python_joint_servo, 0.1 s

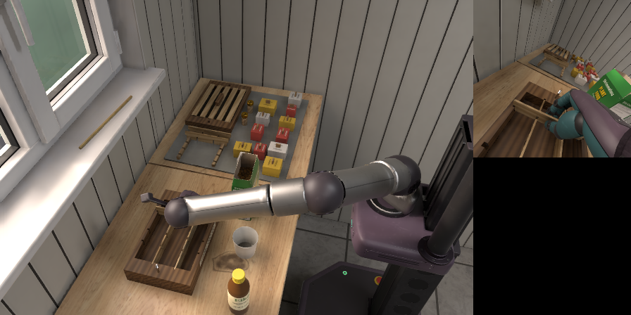R joints -50 67 -47 56 -1 75 120, 657 184 72, 24 -9 -97, -2 -100 9, 0, tips 15 40 125, 24 54 126, 6 54 126, -10 43 56, -22 42 51. Torso joints 681. Base. Camera 284 886 1052, 20 -70 -69, -96 -27 -1
arm.servo_j([-0.880, 1.167, -0.822, 0.971, -0.015, 1.308, 2.093])
arm.gripper.move(0.000)
arm.move_thumb(0.015, 0.040, 0.125)
arm.move_index(0.024, 0.054, 0.126)
arm.move_middle(0.006, 0.054, 0.126)
arm.move_ring(-0.010, 0.043, 0.056)
arm.move_little(-0.022, 0.042, 0.051)
torso.move(0.681)
base.move(0.000, 0.000, 0.000)

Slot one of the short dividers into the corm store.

arm.servo_j([-0.874, 1.174, -0.819, 0.961, -0.011, 1.317, 2.097])
arm.move_thumb(0.016, 0.054, 0.119)
arm.move_index(0.022, 0.046, 0.123)
arm.move_middle(0.006, 0.046, 0.122)
arm.move_ring(-0.011, 0.042, 0.056)
